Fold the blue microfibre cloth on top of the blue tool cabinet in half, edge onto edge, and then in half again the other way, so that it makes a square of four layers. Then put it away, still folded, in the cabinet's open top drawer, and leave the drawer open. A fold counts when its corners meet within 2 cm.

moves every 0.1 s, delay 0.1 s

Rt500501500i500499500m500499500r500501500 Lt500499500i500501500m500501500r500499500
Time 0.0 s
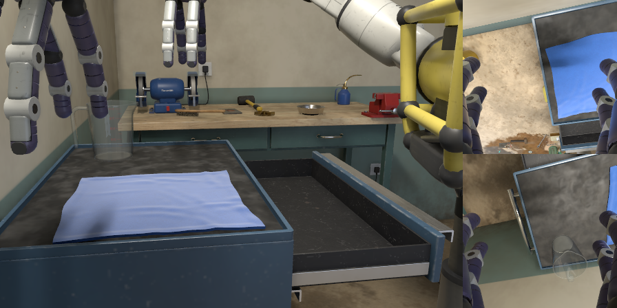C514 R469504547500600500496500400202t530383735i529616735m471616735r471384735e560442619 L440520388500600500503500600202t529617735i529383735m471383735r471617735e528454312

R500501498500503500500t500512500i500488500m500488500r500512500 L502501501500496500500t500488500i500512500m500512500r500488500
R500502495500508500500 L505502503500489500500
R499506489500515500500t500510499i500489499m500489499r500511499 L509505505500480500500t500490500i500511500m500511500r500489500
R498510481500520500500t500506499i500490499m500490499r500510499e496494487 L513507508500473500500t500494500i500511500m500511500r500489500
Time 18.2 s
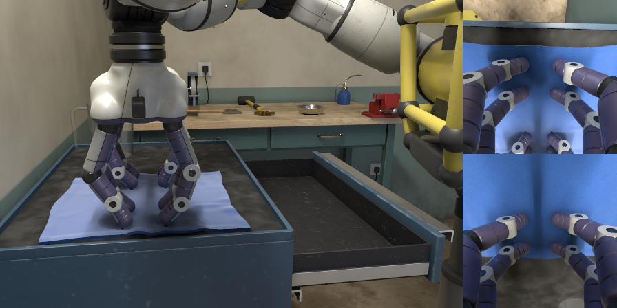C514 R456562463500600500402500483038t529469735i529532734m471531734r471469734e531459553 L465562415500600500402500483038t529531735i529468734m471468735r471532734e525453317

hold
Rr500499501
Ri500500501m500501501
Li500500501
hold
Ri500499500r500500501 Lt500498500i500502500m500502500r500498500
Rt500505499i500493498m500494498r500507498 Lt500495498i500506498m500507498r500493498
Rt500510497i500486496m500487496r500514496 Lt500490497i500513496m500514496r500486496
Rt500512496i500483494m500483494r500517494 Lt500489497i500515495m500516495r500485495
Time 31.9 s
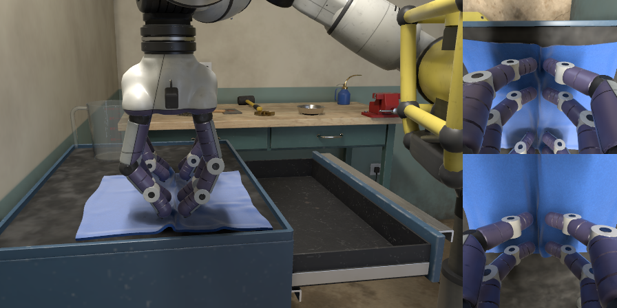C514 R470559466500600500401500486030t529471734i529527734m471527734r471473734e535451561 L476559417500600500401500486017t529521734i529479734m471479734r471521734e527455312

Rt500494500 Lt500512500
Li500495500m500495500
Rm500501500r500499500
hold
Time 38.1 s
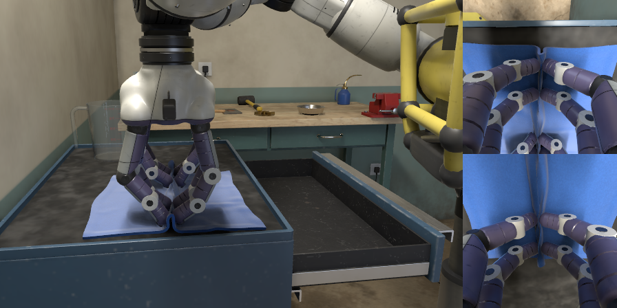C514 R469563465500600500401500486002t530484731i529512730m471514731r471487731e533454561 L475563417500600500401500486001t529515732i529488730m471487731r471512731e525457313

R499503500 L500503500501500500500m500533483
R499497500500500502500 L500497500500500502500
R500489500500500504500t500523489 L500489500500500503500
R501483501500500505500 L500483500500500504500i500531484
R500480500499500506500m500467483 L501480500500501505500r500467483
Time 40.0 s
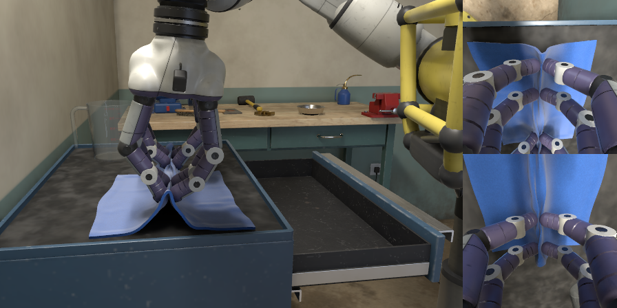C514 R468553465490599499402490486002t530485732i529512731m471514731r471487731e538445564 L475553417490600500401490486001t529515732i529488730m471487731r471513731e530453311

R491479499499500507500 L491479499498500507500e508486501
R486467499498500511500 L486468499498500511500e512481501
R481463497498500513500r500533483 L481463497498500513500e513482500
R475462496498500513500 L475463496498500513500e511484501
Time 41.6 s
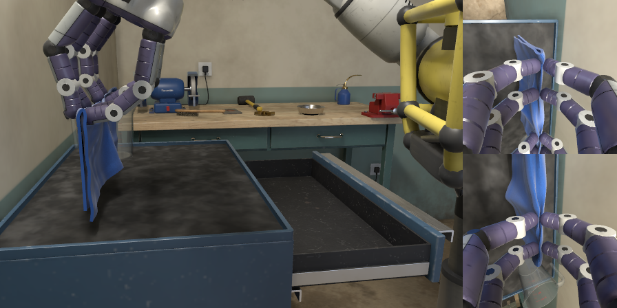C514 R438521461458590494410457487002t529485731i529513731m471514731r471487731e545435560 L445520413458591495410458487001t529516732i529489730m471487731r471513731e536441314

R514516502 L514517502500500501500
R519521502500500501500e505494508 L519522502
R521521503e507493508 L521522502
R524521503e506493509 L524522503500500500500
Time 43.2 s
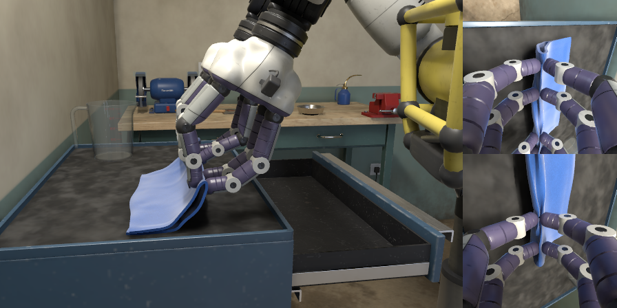C514 R485552468453588494413453488002t529485731i529513731m471514731r471487731e559420570 L492552420453588494413453488001t529516732i529489730m471487731r471513731e537441313

R521519504 L520519503500500499500
R517516502500500500500 L517516501
R512514502e502498495 L513513501500500499500
R507508501 L507508501
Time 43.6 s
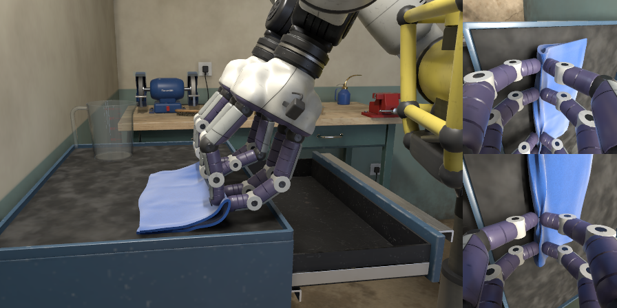C514 R492559469452588493413452489002t529485731i529513731m471514731r471487731e561418567 L499559421453588494413452487001t529516732i529489730m471487731r471513731e535440316

hold
hold
hold
hold
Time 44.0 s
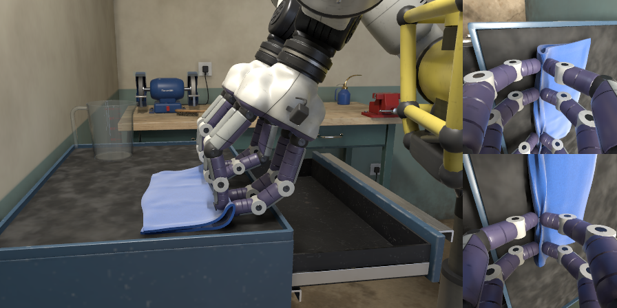C514 R493560469453588493413452488002t529485731i529513731m471514731r471487731e561418567 L500560421453588494413453488001t529516732i529489730m471487731r471513731e534441317

Li500530485m500532484r500467483
Rt500516493i500476488m500474488r500524489 Lt500482492i500522490m500524489r500476488
Rt500502499i500495497m500494497r500505498 Lt500497498i500503499m500505498r500495497
Rt500491502i500510502m500509502r500489503 Lt500508501i500488504m500490503r500510502
Rt500489503i500513503m500512503r500487504 Lt500510502i500485505m500486504r500513503
Rt500488503i500514504m500512503r500486504 Lt500509502i500483505m500485504r500514504
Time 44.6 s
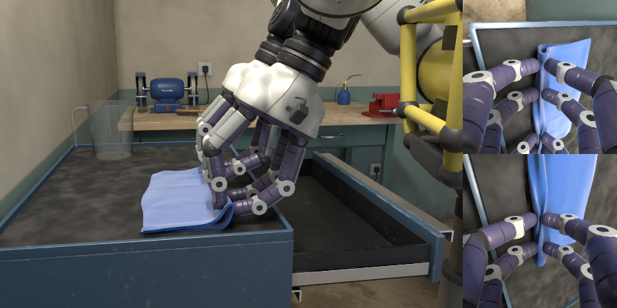C514 R493560469453588493413453488017t529478733i529520733m471521733r471480733e560418567 L500560421454588494412453488017t529523733i529480733m471480733r471520733e534441317

Rt500492502i500510502m500509502r500491502 L501500500t500507501i500490502m500490502r500509502
R502500501t500496500i500505500 L502499500m500496500
R504499501t500497500i500504500m500504500r500496500 L504499501t500504500i500497500m500496500r500504500
R505498501t500496500i500503500m500504500r500496500 L505499501t500503500i500497500m500497500r500504500
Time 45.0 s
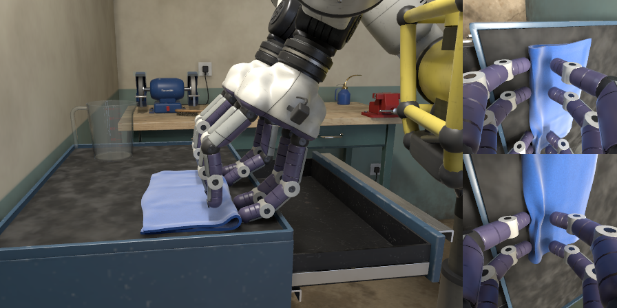C514 R494559469453588493413453488034t529470735i529530735m471530735r471470735e561418568 L500559421453588494413453488034t529530735i529470735m471471735r471529735e534440317

R504498501t500496500i500504500m500504500r500496500 L504499501t500504500i500496500m500496500r500504500
R504499501t500496500i500505500m500505500r500495500 L504498501t500504500i500495500m500495500r500505500
R504499500t500497500 L504498501t500504500
R505498500t500495500i500505500m500505500r500495500 L504498501t500505500i500495500m500494500r500505500
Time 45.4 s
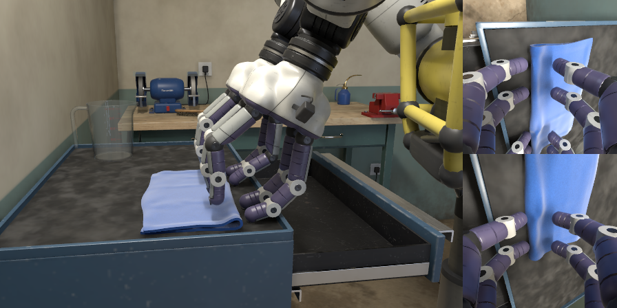C514 R495559469453588493413452488044t529465735i529535735m471535735r471465735e562417568 L502559421453588494413453488044t529535735i529465735m471465735r471535735e535440317

R505497501 L504497501499500499500
R505491505 L505490501
R505484509 L507481501500500500500t500499500m500500499e512489497
R505476512 L508477500t500499500m500501500e515488495
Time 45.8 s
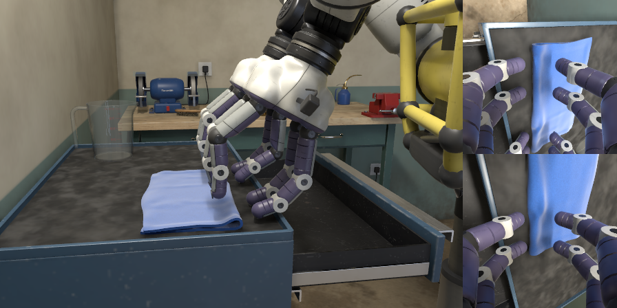C514 R498555471453588493413452488051t529461735i529538735m471538735r471462735e564415571 L504555422454588494412453488051t529538735i529462735m471461735r471538735e537437317

R504472514 L506477501m500501500
R502471517501500498500e516493526 L500482503499503498500i500501499
R499471520e515495527 L495487505498505496500
R497469521501500497500e512499530 L492489506497508494500
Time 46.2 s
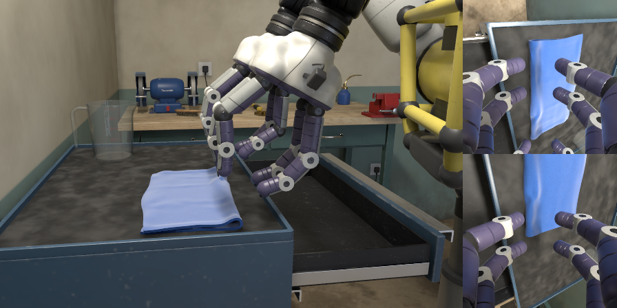C514 R499543478454588493412453488052t529461735i529538735m471538735r471462735e571413582 L505546423455589495411455492049t529538735i529463734m471462735r471538735e541435315

R496466523501500496500e510501531 L489489507495512493500r500499500
R495466524501501495500e509503530 L486491508494515491500
R494467525501501494500e508505528 L484492508494518490500
R494469527502500494500 L482493509494520490500
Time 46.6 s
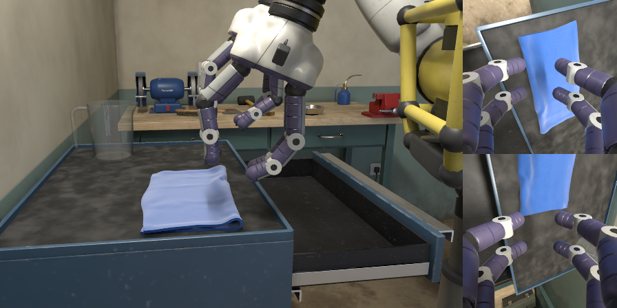C514 R498529488459591494410459487052t529461735i529538735m471538735r471462735e576414596 L501542426467594496407468515049t529537735i529463734m471462735r471538735e538438315

R496471530502500494500 L481493511495522490500
R500474535502501493500 L480494512495524491500
R504478539502501493500e512506528 L480495512496525492500e485510509
R509480541502501493500e515505528 L480497512496526493500
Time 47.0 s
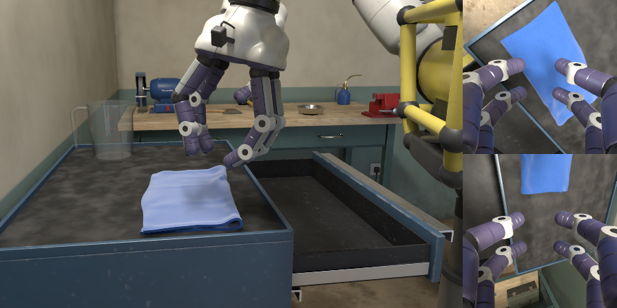C514 R498517503468595495406467486052t529461735i529538735m471538735r471462735e580417610 L493540431480598498415484550049t529538735i529463734m471462735r471537735e531443317

R514483540502501493500e516505527 L481496512497526493500
R518484540502501492500e517506527 L479497512497527494500
R521487540502501492500e517506525 L479498512498526494500
R525488540502501492500e518507525 L481498511498526495500
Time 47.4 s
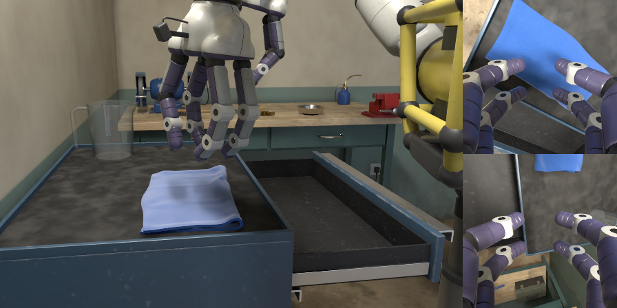C514 R506511519477597496404476486052t529461735i529538735m471538735r471462735e588420623 L485539436492600499440496580049t529537735i529463734m471462735r471537735e524449323

R528490539503501492500e519507525 L481498511499527495500
R529494536503500492500e518507522 L482499511500526496500
R527497532503500492500e516507520 L483500509500523497500
R523498526502501493500e513506515 L487500507500518498500
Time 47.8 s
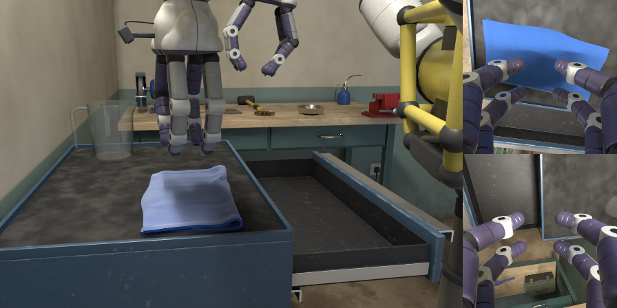C514 R518508535485599497402485486052t529461735i529538735m471538735r471462735e597424635 L478538440499600500474500597049t529537735i529463734m471462735r471537735e517454329

R517499519502501495500e508503509 L491500506500513499500
R509500510e502500502 L495501503500506500500
R502500502e498498497
hold
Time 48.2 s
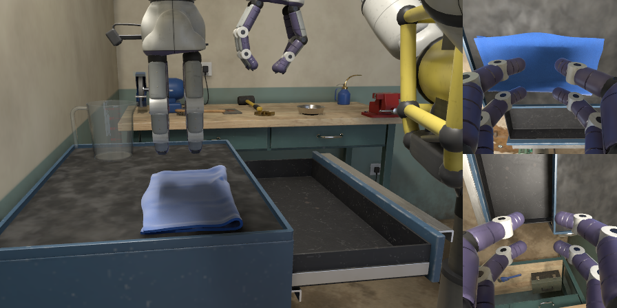C514 R523507540489599498402489486052t529461735i529538735m471538735r471462735e600426638 L475538442501600500486500599049t529537735i529463734m471462735r471537735e515456331

hold
L505508499
L509517498
L511526497
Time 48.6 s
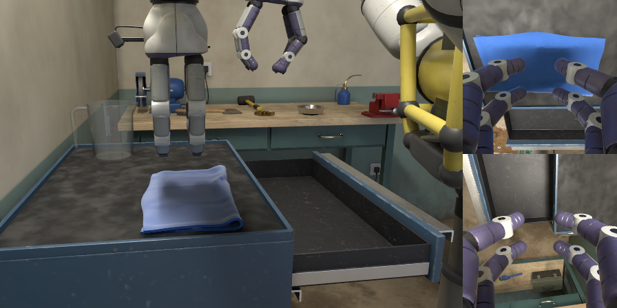C514 R523507540490599499401490486052t529461735i529538735m471538735r471462735e599425637 L477541442501600500486500599049t529537735i529463734m471462735r471537735e515457330

L509528498
L507530499
L504529499
L503526499e497509498
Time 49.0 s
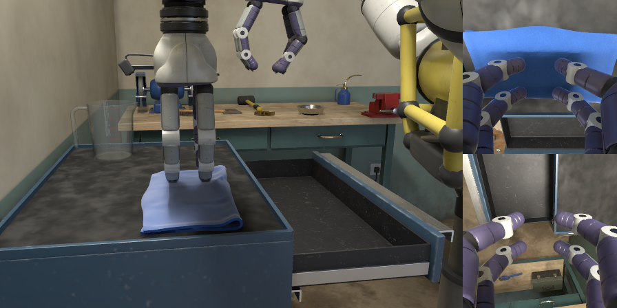C514 R523507540490599499401490486052t529461735i529538735m471538735r471462735e599425637 L480554441500600500486500599049t529537735i529463734m471462735r471537735e514462328

L501523499e498507499
L500517500
L500513500
L500507500
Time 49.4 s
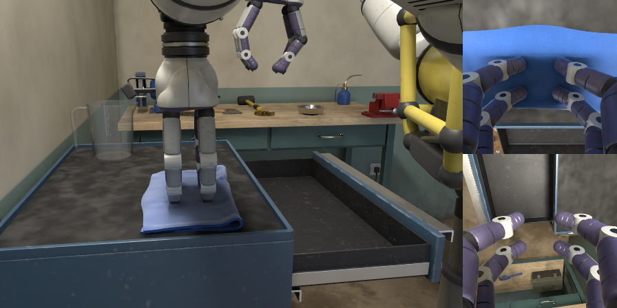C514 R523507540490599499401490486052t529461735i529538735m471538735r471462735e599426637 L480561441501600500486500599049t529537734i529463734m471462735r471537735e513465328

Lr500501500
Li500499501
Lt500501500
Lt501500500m500501500r500499500
Lt500496499i500506498m500507498r500493498
Lt500491498i500512497m500513497r500487497
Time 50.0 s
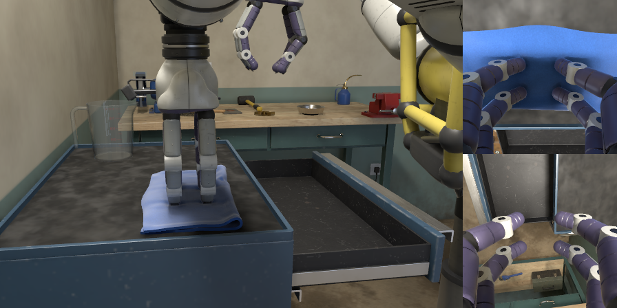C514 R523507540490599499401490486052t529461735i529538735m471538735r471462735e599426637 L481561441500600500486500599049t530537734i529463734m471463734r471537734e513465328

Lt500488496i500516495m500517495r500484495
Lt500488497i500516496m500516496r500484496
Lt500491498i500512497m500512497r500488497
L500502500t500497500i500503500m500503500r500496500
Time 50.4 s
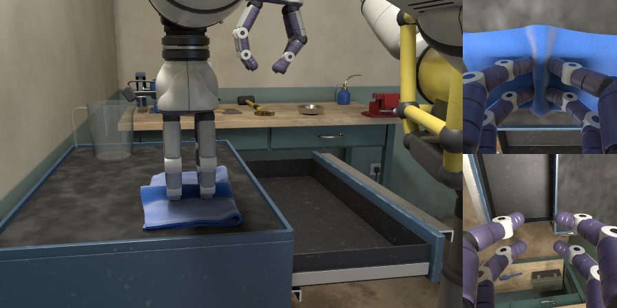C514 R523507540490599499401490486052t529461735i529538735m471538735r471462735e599426637 L481562441500600500486500599018t530523730i529480729m471481730r471519730e512465328

L500503500t500501502i500498502m500498502r500501502
Lt500503502i500495503m500496502r500503502
L500503500t500503503i500495503m500495503r500504503
L500504500r500504502
Lt500504502i500495502m500495502r500505502
Lt500507502i500492502m500493502r500508502
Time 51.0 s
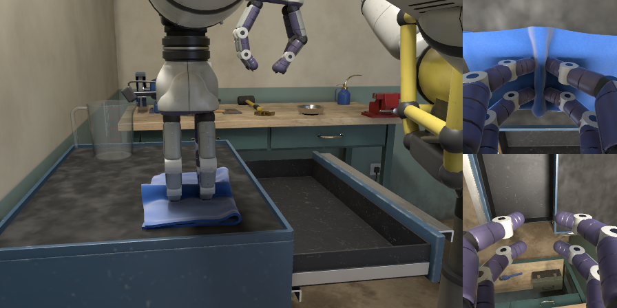C514 R523507540490599499401490486052t529461735i529538735m471538735r471462735e599426637 L480562441500600500486500599017t530522732i529479732m471479732r471520732e513465328

Lt500509502i500491503m500491503r500510503
Lt500508502i500491503m500491503r500510503
L500504499t500507502i500492503m500491503r500509503
Lt500498502i500501502m500502502r500498502
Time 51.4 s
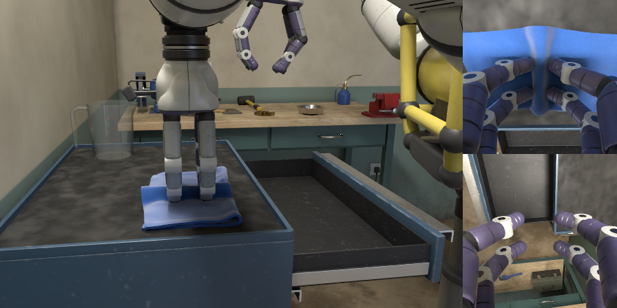C514 R523507540490599499401490486052t529461735i529538735m471538735r471462735e599426637 L480562441500600500486500599030t530528734i529473733m471473733r471527734e513465328

Lt500490501i500509501m500509501r500491501
L500505500t500493500i500505500m500505500r500495500
L500505500t500489496i500517494m500516494r500483494
Lt500479490i500531486m500531486r500469486
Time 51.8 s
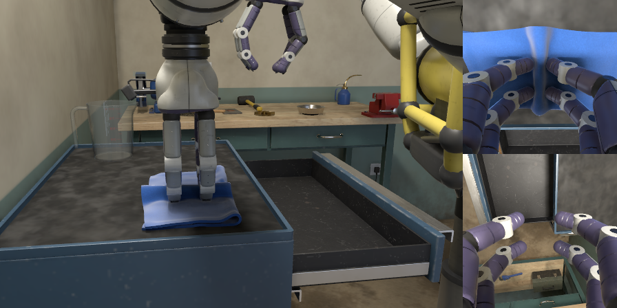C514 R523507540490599499401490486052t529461735i529538735m471538735r471462735e599426637 L480561441500600500486500599017t530522734i529478734m471478734r471522734e513465328

Lt500473487i500539481m500539481r500460480
Lr500464482
hold
hold
L500504500
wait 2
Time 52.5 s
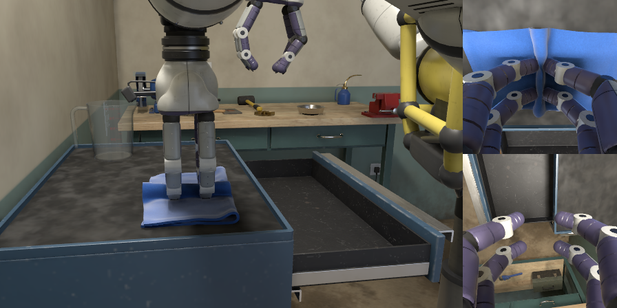C514 R523507540490599499401490486052t529461735i529538735m471538735r471462735e599426637 L480562441500600500486500599004t529516732i529486731m471485731r471515732e512465328

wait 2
L501493499497500499500
L501482498494500499500
L501473497492500499500
L501468495490500499500
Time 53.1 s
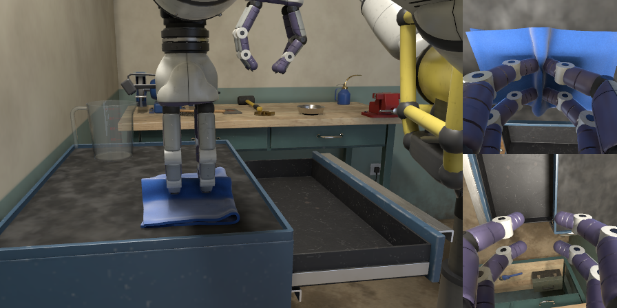C514 R523507540490599499401490486052t529461735i529538735m471538735r471462735e599426637 L481556440502600494486506599004t529516732i529486731m471485731r471515732e512461332

L501467491489500499500e503474523
L502467487488500499500m500535482
L503466482488500499500
L503467478488500498500
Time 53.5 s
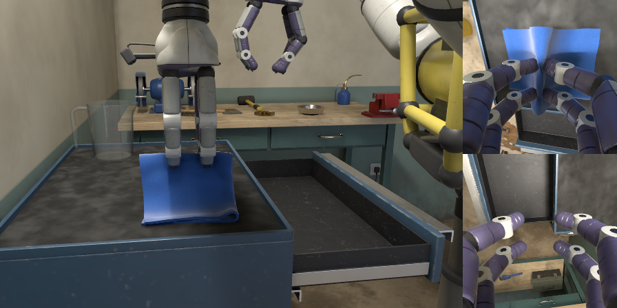C514 R523507540490599499401490486052t529461735i529538735m471538735r471462735e599425637 L482542434503598480486521597004t529516732i529486731m471485732r471515732e514452339

L503468474487500498500e509477511
L503469472488500498500t500477489e517466511
L505471471489500499500i500534482e519468506
R501500500 L505474471491499499500e520471502
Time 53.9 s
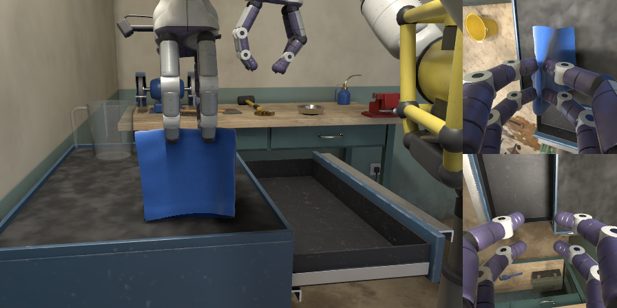C514 R523507540490599499401490486052t529461735i529538735m471538735r471462735e599425637 L484529422505594466487535593004t529515732i529486732m471484732r471514731e521441340

L503480471493500499500e521473500
L503483475495500499500e517481496
L503487479495500500500m500536481e511491494
L502490482i500535482e507496494
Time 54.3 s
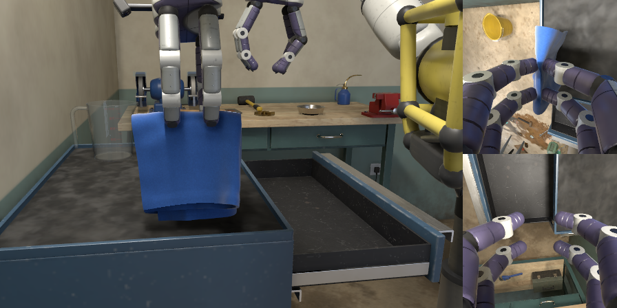C514 R523507540490599499401490486052t529461735i529538735m471538735r471462735e599425637 L485522411506591460487541590004t529515732i529485732m471484732r471514731e528434337

L501495490e503498498
hold
Lr500465482
hold
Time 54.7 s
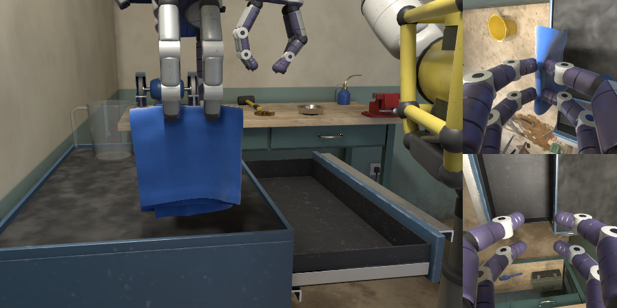C514 R523507540490599499401490486052t529461735i529538735m471538735r471462735e599425637 L485520408506591458487542590004t529515732i529485732m471484732r471514731e529433336

L500501500
L499507505499500500500
L498514511
L497520517m500537481
